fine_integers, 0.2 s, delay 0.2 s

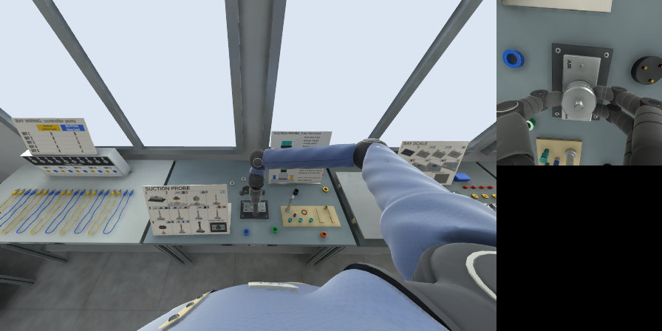R 600 -128 54, 0 1 -100, 99 -14 0, 42, tips 0 -35 160, 15 30 159, -15 29 159. Base. Head -9 48. Camera 136 -19 945, 66 -10 -75, -16 -99 0
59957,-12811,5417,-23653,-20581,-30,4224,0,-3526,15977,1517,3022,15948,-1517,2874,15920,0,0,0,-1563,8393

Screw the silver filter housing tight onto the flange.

59873,-12685,5495,-23974,-20176,-29,4499,0,-3749,16290,1517,3243,15953,-1517,3086,15925,-2,0,-1,-1561,8393
